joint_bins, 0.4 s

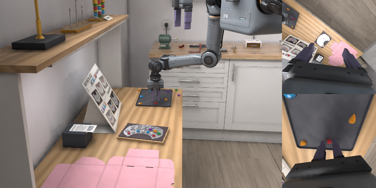R joints -7 5 47 85 -54 -80 -74, 281 -496 38, 0 1 -100, -99 17 0, 25. L joints 134 3 -100 113 -63 37 -155, 316 -57 539, 0 0 -100, 0 100 0, 94. Torso joints 616. Base. Camera 917 1258 709, -28 -90 -32, -95 30 -1

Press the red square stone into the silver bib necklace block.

124 135 116 119 138 140 128 68 128 128 128 128 128 128 128 255 128 128 128 128
